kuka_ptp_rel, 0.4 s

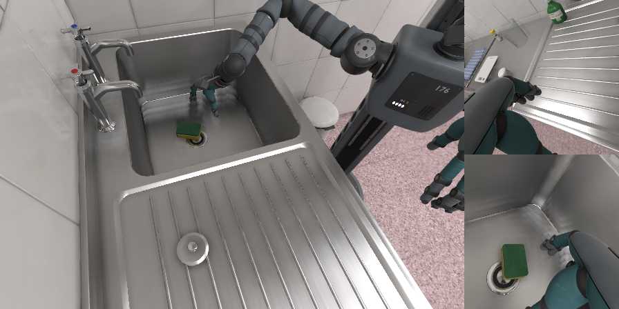R joints 54 110 -72 104 63 -74 113, 256 -590 194, 13 3 -99, -26 -96 -7, 96, tips 15 -9 124, 24 103 125, 6 103 125, -10 40 66, -21 39 60. L joints 128 11 -82 80 90 -98 70, 440 -30 490, 0 0 -100, -100 0 0, 96, tips 15 12 123, 21 -106 124, 4 -106 125, -13 -107 122, -28 -104 102. Torso joints 601. Camera 778 -261 837, -50 -20 -84, -44 90 5

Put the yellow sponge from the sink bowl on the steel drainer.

R: PTP_REL {A1 -1.84, A2 -10.58, A3 -1.80, A4 -16.78, A5 1.67, A6 -2.01, A7 8.40}
R: GRIP(95.6)
L: PTP_REL {A1 0.01, A2 0.04, A3 0.02, A4 0.06, A5 0.01, A6 -0.01, A7 0.03}
